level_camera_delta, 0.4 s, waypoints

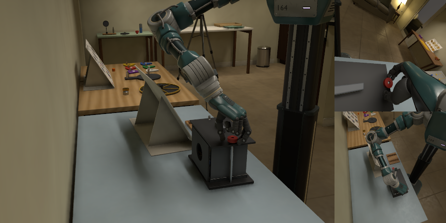R 184 410 913, -1 100 0, 92 1 -39, 36, tips 15 21 124, 23 72 125, 7 73 126, -10 40 65, -21 39 60. Base. Camera 575, -1 33 94, 100 2 0

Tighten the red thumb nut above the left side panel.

R503499499501393500501t500500500i500500500m500500500r500500500l500500500 B500500500
